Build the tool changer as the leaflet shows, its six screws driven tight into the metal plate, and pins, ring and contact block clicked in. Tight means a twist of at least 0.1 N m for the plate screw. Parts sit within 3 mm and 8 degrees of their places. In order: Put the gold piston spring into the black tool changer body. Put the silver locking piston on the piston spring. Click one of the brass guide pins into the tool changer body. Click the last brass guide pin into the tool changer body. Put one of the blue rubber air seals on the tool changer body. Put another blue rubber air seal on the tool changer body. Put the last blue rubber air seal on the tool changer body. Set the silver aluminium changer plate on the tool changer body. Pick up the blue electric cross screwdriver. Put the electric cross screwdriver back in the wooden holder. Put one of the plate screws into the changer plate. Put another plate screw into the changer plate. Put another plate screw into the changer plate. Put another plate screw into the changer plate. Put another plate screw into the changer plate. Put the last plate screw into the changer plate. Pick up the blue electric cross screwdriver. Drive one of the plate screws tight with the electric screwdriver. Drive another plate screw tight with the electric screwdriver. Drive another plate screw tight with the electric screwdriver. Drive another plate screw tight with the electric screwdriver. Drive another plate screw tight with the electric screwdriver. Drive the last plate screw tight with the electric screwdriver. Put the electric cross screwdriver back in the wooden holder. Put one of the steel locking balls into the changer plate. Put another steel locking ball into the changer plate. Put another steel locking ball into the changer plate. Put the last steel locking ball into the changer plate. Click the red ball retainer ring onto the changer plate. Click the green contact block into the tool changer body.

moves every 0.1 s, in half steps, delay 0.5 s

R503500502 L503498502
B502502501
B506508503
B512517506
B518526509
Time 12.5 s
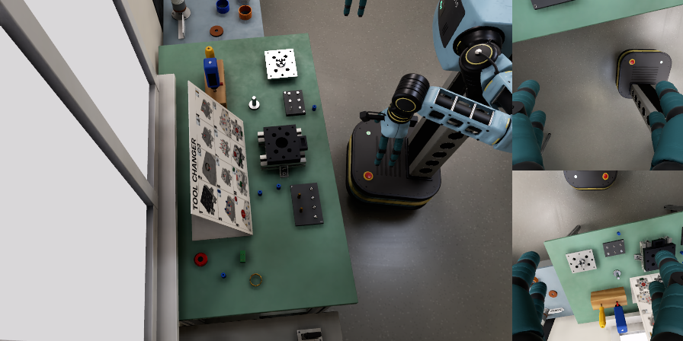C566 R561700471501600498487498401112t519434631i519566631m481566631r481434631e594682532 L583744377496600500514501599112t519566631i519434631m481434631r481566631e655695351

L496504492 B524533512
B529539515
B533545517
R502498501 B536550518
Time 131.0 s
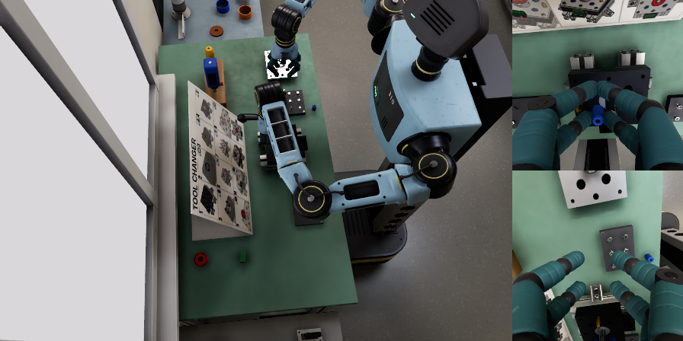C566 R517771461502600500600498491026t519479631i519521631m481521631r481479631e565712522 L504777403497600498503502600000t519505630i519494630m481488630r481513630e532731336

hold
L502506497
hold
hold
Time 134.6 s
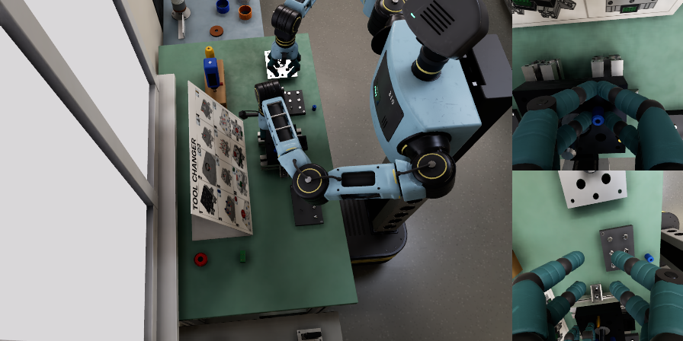C566 R517771461502600500600498491026t519479631i519521631m481521631r481479631e565712522 L504791410497600498502503600000t519505630i519494630m481488630r481513630e533736342

Lt500495497i500510495m500512495r500488495
Lt500503499i500500498m500503498r500496498
Lt500512501i500489501m500494500r500505500
Lt500515501i500485501m500491500r500508500
Lm500491501r500509501
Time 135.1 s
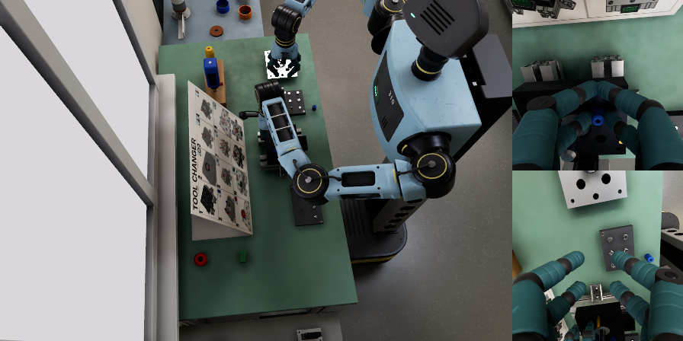C566 R517771461502600500600498491026t519479631i519521631m481521631r481479631e565712522 L504792410497600498502503600000t519505630i519494630m481488630r481513630e533736342

Lt500509501m500494501r500506501
L503500500m500498500r500502500
Lt500504501r500501500
hold
hold
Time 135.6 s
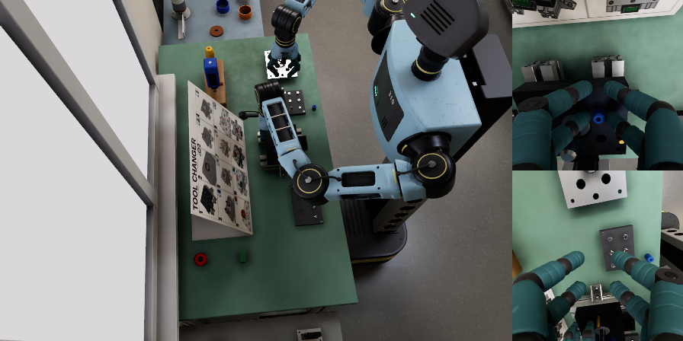C566 R517771461502600500600498491026t519479631i519521631m481521631r481479631e565712522 L504791410497600498502503600019t519518630i519482631m481481631r481519631e533736342

L501490498
L501476498
L500448500t500501500
L501424498500498500500t500498499
L504418495500486500500
L510424487500472500500t500498500
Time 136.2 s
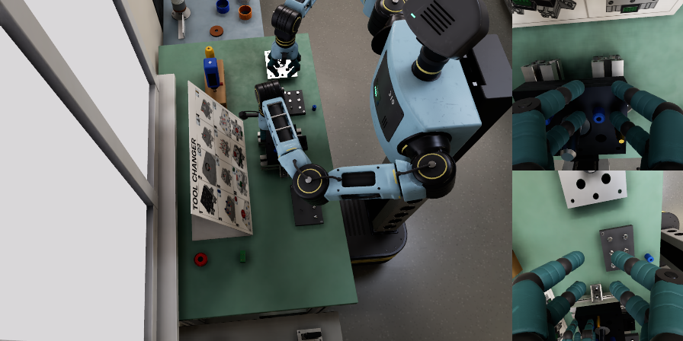C566 R517771461502600500600498491026t519479631i519521631m481521631r481479631e565712522 L504791410497600498502502600026t519521631i519479631m481479631r481521631e533736342

L518438476500462500500
L525448464500458500500
L528464453500456500500e498482449
L528478443500454500500
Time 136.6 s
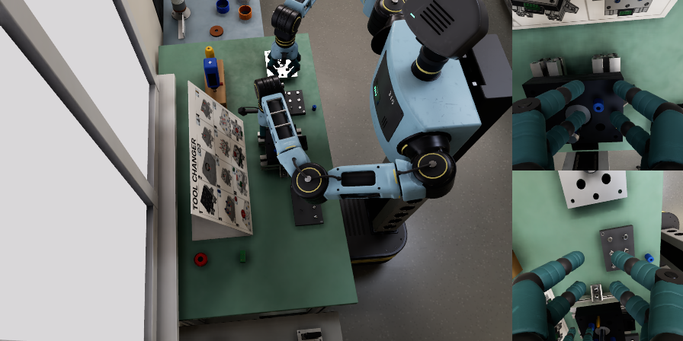C566 R517771461502600500600498491026t519479631i519521631m481521631r481479631e565712522 L504782410497600498501502600027t519522631i519479631m481479631r481521631e532731341

L528488439500454500500e504482435
L530494437500454500500e508482433
L528496436498454499500
L528496436500454497500
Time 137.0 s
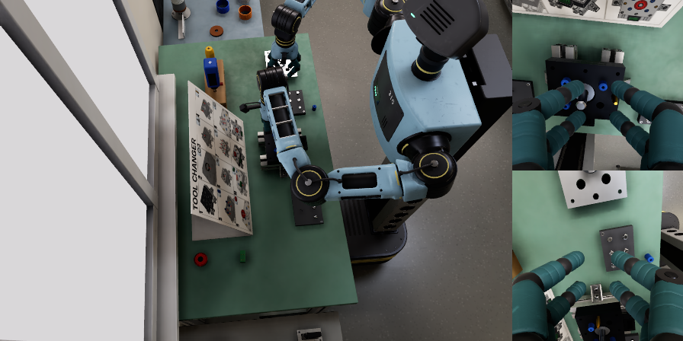C566 R517771461502600500600498491026t519479631i519521631m481521631r481479631e565712522 L507772406497600498479502598026t519521631i519479631m481479631r481521631e531729335

L528498433500454497500
L529498434501454498500
L529500434500456500500
L529502434498456499500
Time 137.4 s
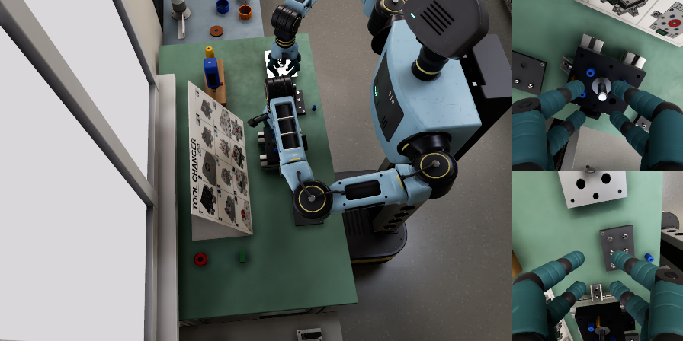C566 R517771461502600500600498491026t519479631i519521631m481521631r481479631e565712522 L512769396497600497453501589026t519521631i519479631m481479631r481521631e532726323

L530500437498454499500
L530500437498454499500
L530498437500454500500
L528498436500454500500
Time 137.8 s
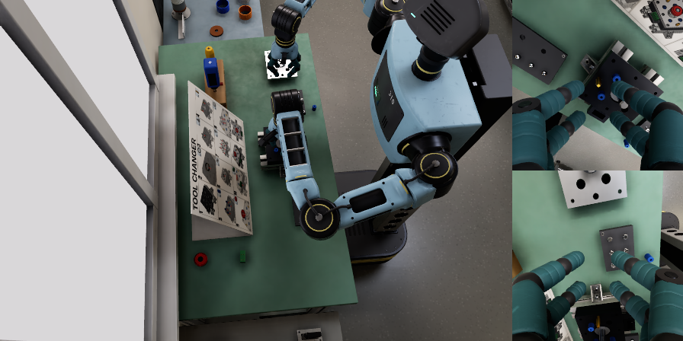C566 R517771461502600500600498491026t519479631i519521631m481521631r481479631e565712522 L517769385498600497431501572026t519521631i519479631m481479631r481521631e536727312

L528498436500454500500
L528500436498456499500
L528498439500458497500
L528498446498462499500
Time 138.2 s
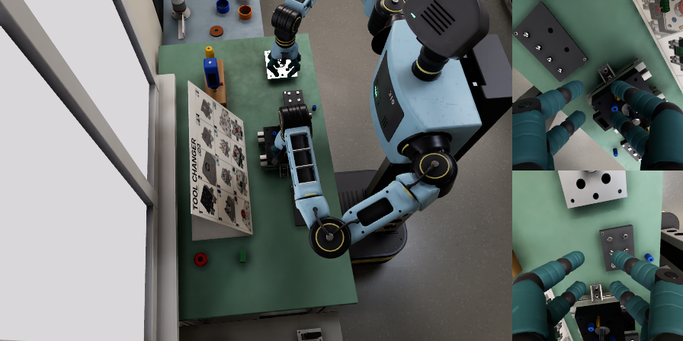C566 R517771461502600500600498491026t519479631i519521631m481521631r481479631e566712522 L522769374499600497414501551026t519521631i519479631m481479631r481521631e542728302

L524498455500466500500
L521498466500474500500
L515498476500482500500
L512498484498488499500
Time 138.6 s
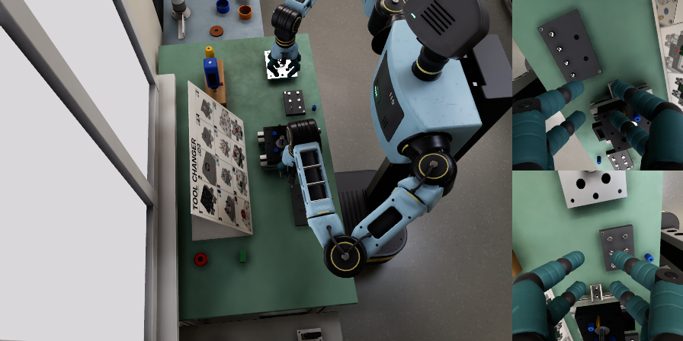C566 R517771461502600500600498491026t519479631i519521631m481521631r481479631e565712522 L527769364499600497403500526026t519521631i519479631m481479631r481521631e550727292

hold
hold
hold
hold
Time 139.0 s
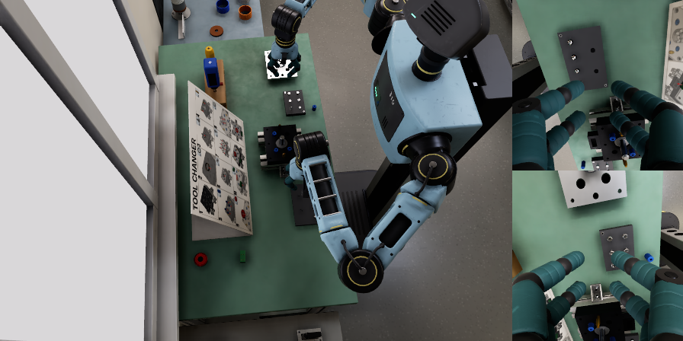C566 R517771461502600500600498491026t519479631i519521631m481521631r481479631e565712522 L531768357500600497400500507026t519521631i519479631m481479631r481521631e556726286

hold
hold
hold
hold
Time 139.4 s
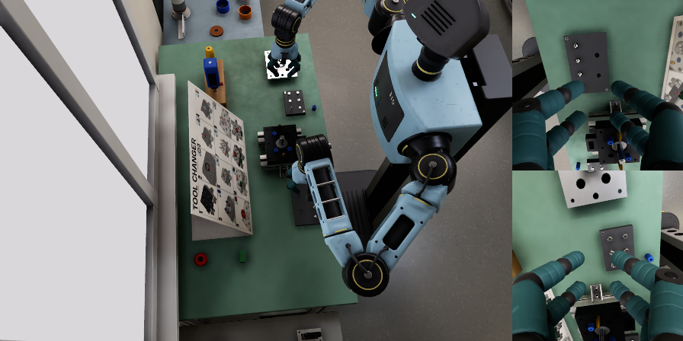C566 R517771461502600500600498491026t519479631i519521631m481521631r481479631e565712522 L532768355500600496400501503026t519521631i519479631m481479631r481521631e557726285

L503500500
R503500500
Re498496499 L503502500e501490498
hold
Re496480499 Le504482498
R501500498e494474498 Le506480499
Re492468497 Le507476498
Re492468497 Le507474498
R503500500e492464497 Le508474499
Re492462497 Le507470500
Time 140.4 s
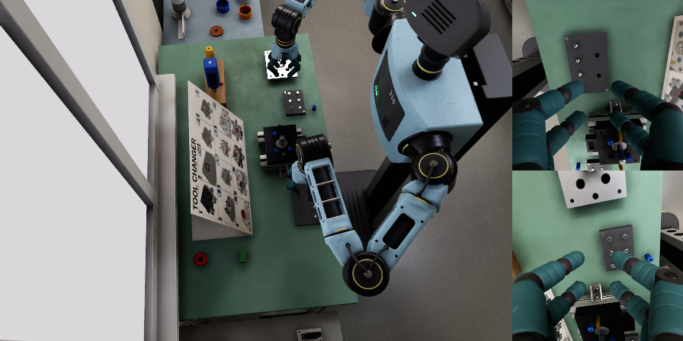C566 R517771461503600500600498491026t519479631i519521631m481521631r481479631e565711522 L532768356500600496400501503026t519521631i519479631m481479631r481521631e557725285

Re491460496 Le507468500
Re488458496 Le507466500
Re486456495 Le507466500
Re486458495 Le506466502
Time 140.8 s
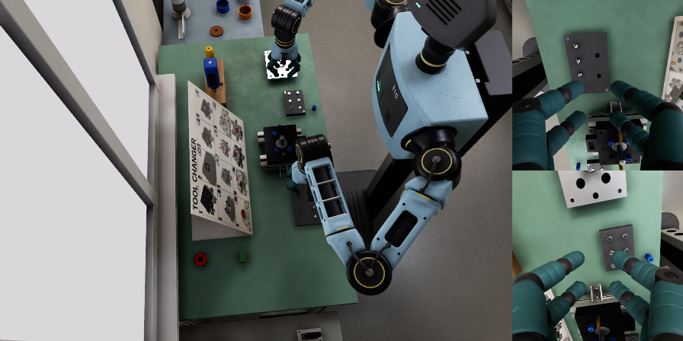C566 R517771460503600500600497490026t519479631i519521631m481521631r481479631e564705521 L532768355501600496400501503026t519521631i519479631m481479631r481521631e558720285

Re488460493 Le506466502
Re486460492 Le506464502
Re484460491 Le505464504
Re484460491 Le505466504
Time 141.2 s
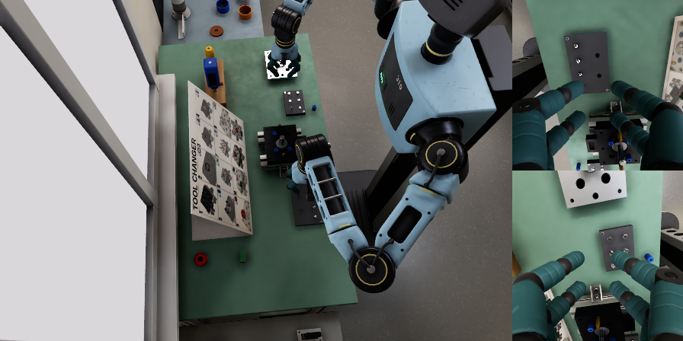C566 R517771461503600500600497491026t519479631i519521631m481521631r481479631e562698520 L532768356501600496400501503026t519521631i519479631m481479631r481521631e559714286

Re486464492 Le505468504
Re486468492 Le505472504
Re488472493 L501498498e505474504
R503496500e489476494 Le503478502
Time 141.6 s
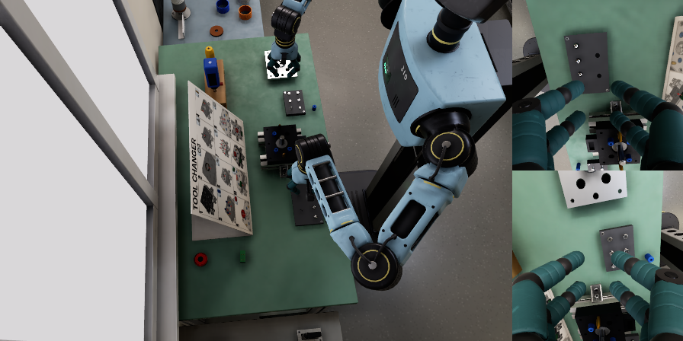C566 R517771460503600500600497491026t519479631i519521631m481521631r481479631e560691519 L532768356501600496400501503026t519521631i519479631m481479631r481521631e560708286

Re492480494 Le500480503
L503496500
Re495490496 L503496500e502488501
hold
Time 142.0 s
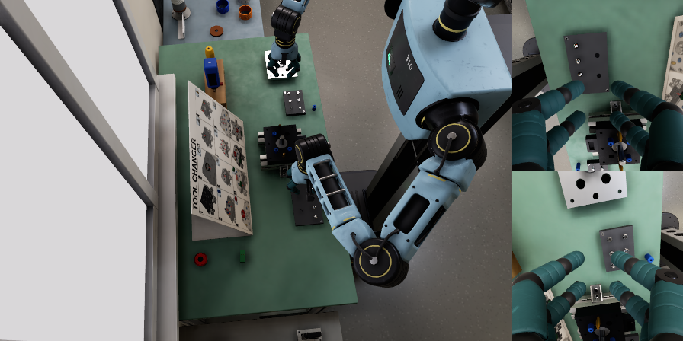C566 R517771461503600500600497491026t519479631i519521631m481521631r481479631e558685518 L532768355501600496400501503026t519521631i519479631m481479631r481521631e561703287

hold
hold
hold
R505500496500504500500
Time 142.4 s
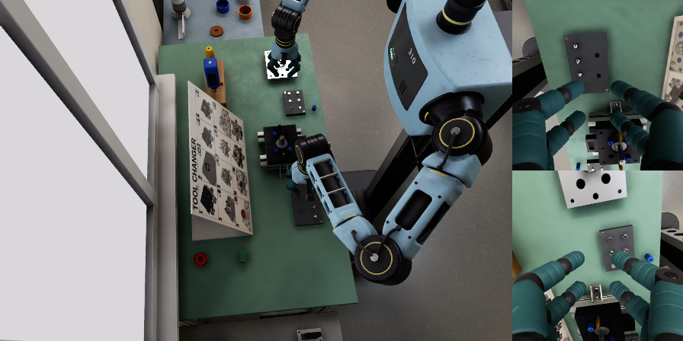C566 R517771461503600500600498491026t519479631i519521631m481521631r481479631e557683517 L532768355501600496400501503026t519521631i519479631m481479631r481521631e561701288

R511502496500510500500
R520508493500520500500
R527512490500528500500
R536514489500536500500
R540514487500540500500
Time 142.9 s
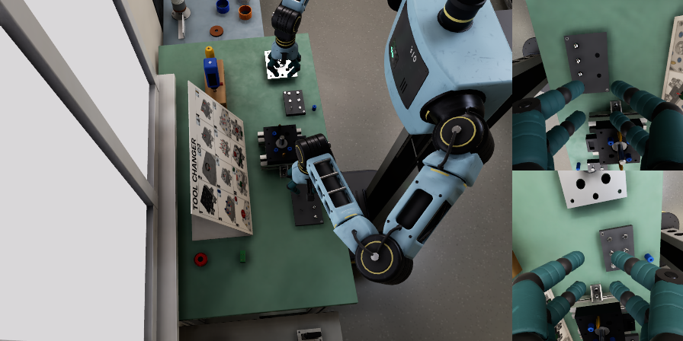C566 R517771461502600500600498490026t519479631i519521631m481521631r481479631e556682517 L532768355501600496400501503026t519521631i519479631m481479631r481521631e561700288

R541516486500542500500
R539516484500544500500
R539516484500544500500
R540516487500544500500
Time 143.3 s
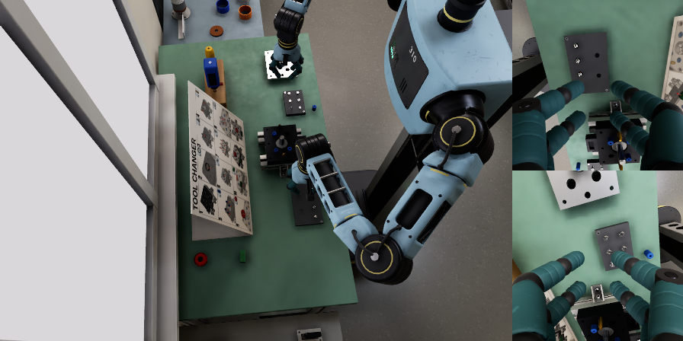C566 R520773459502600500598498478026t519479631i519521631m481521631r481479631e557683517 L532768355501600496400501503026t519521631i519479631m481479631r481521631e561700288

R540516487500542500500
R541518486500542500500
R539520484500542500500
R540520483500542500500
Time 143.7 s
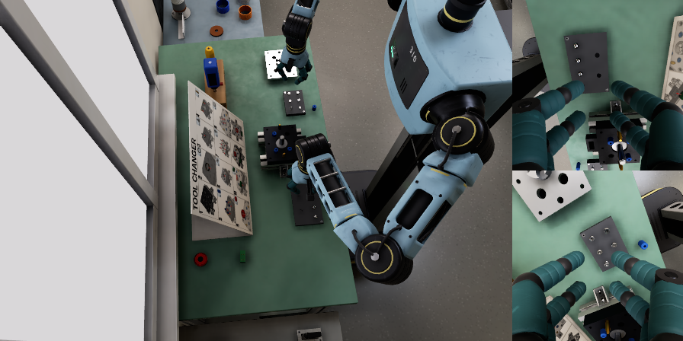C566 R526776457502600500589498454026t519479631i519521631m481521631r481479631e558685517 L532768355501600496400501503026t519521631i519479631m481479631r481521631e561700288

R542518484498544499500
R543518482498544499500
R542518484500544500500e495514494
R541520486500542500500
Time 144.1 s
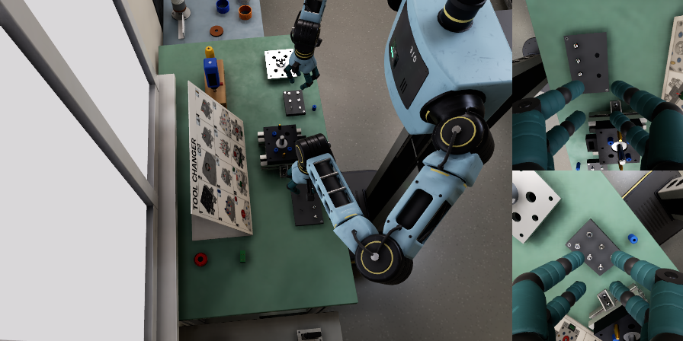C566 R532779455502600499574498432026t519479631i519521631m481521631r481479631e558688517 L532768355501600496400501503026t519521631i519479631m481479631r481521631e561700288

R537524488500542500500
R536530489500540500500
R536540489500532500500
R537550488500520500500
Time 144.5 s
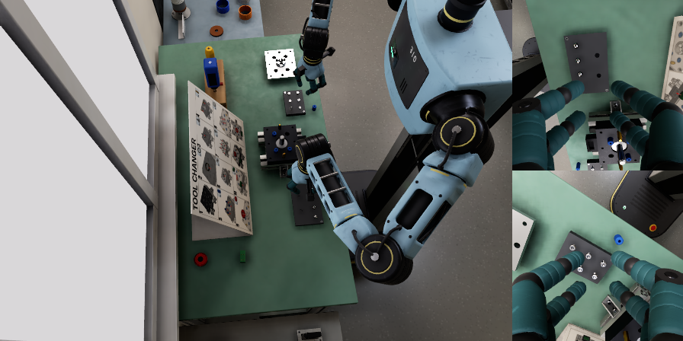C566 R539782453502600498553497416026t519479631i519521631m481521631r481479631e558691516 L532768355501600496400501503026t519521631i519479631m481479631r481521631e561700288

R528556489
R518554493
R507542498
R501526498
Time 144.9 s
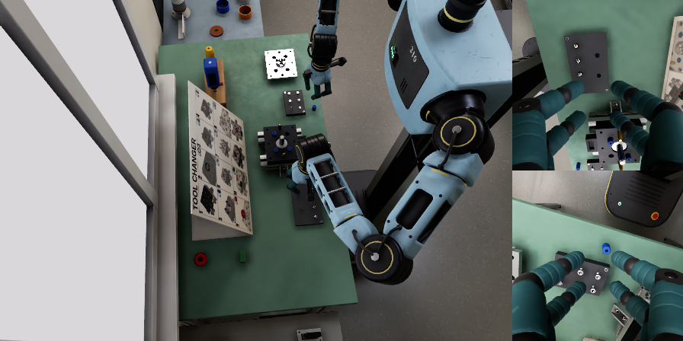C566 R545787451501600498531498405026t519479631i519521631m481521631r481479631e557695514 L532768355501600496400501503026t519521631i519479631m481479631r481521631e561700288

R500512497
hold
hold
hold
